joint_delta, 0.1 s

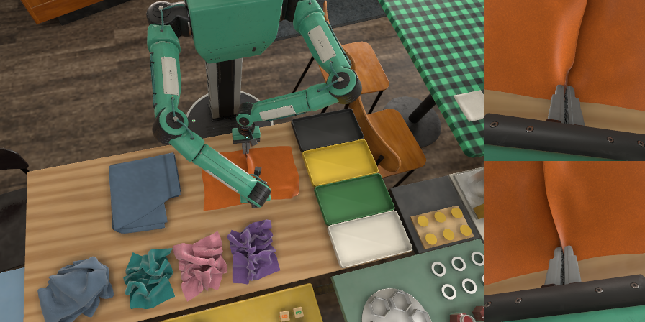R joints 84 10 -114 58 -69 75 -129, 656 -54 16, -26 4 -97, 13 99 0, 3. L joints 91 7 -123 113 -121 63 110, 445 -28 16, 27 -4 -96, -13 -99 0, 3. Torso joints 656. Base. Camera 1034 -239 1293, -39 13 -91, 25 97 3

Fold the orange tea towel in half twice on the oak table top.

R497500499498499499498501 L500502501499507498494501 B500500500
